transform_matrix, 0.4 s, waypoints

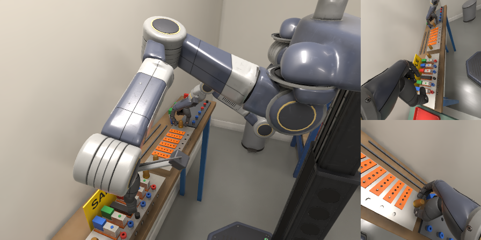R 453 -135 41, -1 0 -100, 100 3 -1, 30, tips 15 24 124, 23 69 125, 6 69 126, -9 40 62, -21 39 56. L 368 396 177, 0 0 -100, -58 82 0, 18, tips 17 -23 106, 17 -70 107, 6 -44 74, -10 -40 66, -21 -39 60. Base. Camera 156 661 581, 30 -80 -52, -93 -36 2
right matrix: -0.026 1.000 -0.011 0.453 1.000 0.026 -0.002 -0.135 -0.002 -0.011 -1.000 0.041; gripper: 0.030; thumb: 0.015 0.024 0.124; index: 0.023 0.069 0.125; middle: 0.006 0.069 0.126; ring: -0.009 0.040 0.062; little: -0.021 0.039 0.056
left matrix: -0.816 -0.578 0.001 0.368 -0.578 0.816 -0.005 0.396 0.002 -0.004 -1.000 0.177; gripper: 0.018; thumb: 0.017 -0.023 0.106; index: 0.017 -0.070 0.107; middle: 0.006 -0.044 0.074; ring: -0.010 -0.040 0.066; little: -0.021 -0.039 0.060
base: 0.000 0.000 0.000

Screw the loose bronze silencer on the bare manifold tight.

right matrix: -0.787 0.617 -0.009 0.454 0.617 0.787 -0.001 -0.135 0.006 -0.007 -1.000 0.041; gripper: 0.029; middle: 0.006 0.069 0.125; ring: -0.010 0.039 0.064; little: -0.021 0.039 0.059
left matrix: -0.816 -0.578 0.000 0.368 -0.578 0.816 -0.004 0.397 0.002 -0.003 -1.000 0.177; gripper: 0.019; thumb: 0.017 -0.023 0.107; ring: -0.010 -0.040 0.065
